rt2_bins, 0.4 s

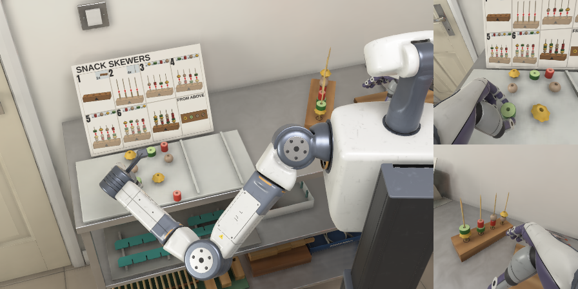R 535 -93 153, -3 48 -88, 94 32 14, 96, tips 15 -12 123, 21 106 124, 4 106 125, -13 107 122, -28 104 102. L 259 661 43, 34 -37 -87, -73 -68 0, 15, tips 15 -26 124, 15 -68 125, 6 -45 64, -10 -41 58, -21 -40 53. Base. Camera -840 372 1261, 72 3 -69, 2 -100 -1

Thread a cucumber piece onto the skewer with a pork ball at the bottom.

0 128 128 128 128 128 128 0 128 128 128 128 128 128 128 128 128 128 128 128 128 128 128 146 113 161 127 127 122 255 128 128 128 128 128 128 128 128 128 128 128 128 128 128 128 128 128 128
